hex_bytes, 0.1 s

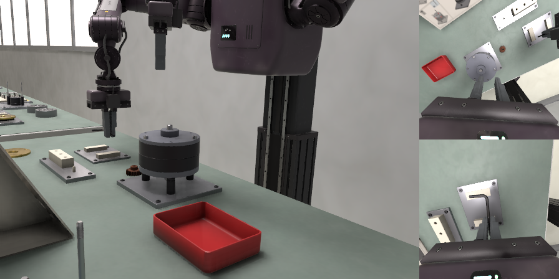R -275 224 1030, 0 100 0, 83 0 56, 5. L -105 21 815, 0 100 0, -11 0 99, 25. Base. Camera 293, 1 22 98, 100 -4 0

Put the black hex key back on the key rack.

80A7FE8537F88017A2FFF800800800800800800C6B800800800
